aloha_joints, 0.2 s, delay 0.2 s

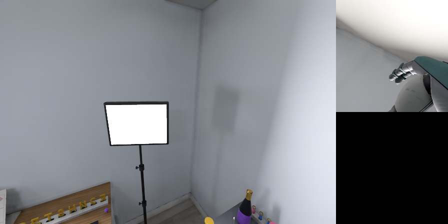R joints -68 -14 40 62 5, 159 290 1175, 26 78 -57, 29 51 81, 83, tips 15 -3 124, 24 93 126, 6 97 125. Torso joints 804. Base. Head 8 16. Camera 32 185 1043, 95 13 -28, 14 -99 0
[-1.182, -0.250, 0.699, 1.091, 0.091, 0.86, 0.015, -0.003, 0.124, 0.024, 0.093, 0.126, 0.006, 0.097, 0.125, 0.804, 0.000, 0.000, 0.000, 0.139, 0.281]

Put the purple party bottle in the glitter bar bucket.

[-0.945, -0.112, 0.642, 1.159, 0.075, 0.64, 0.015, 0.009, 0.124, 0.024, 0.083, 0.125, 0.006, 0.085, 0.125, 0.804, 0.000, 0.000, 0.000, 0.139, 0.281]
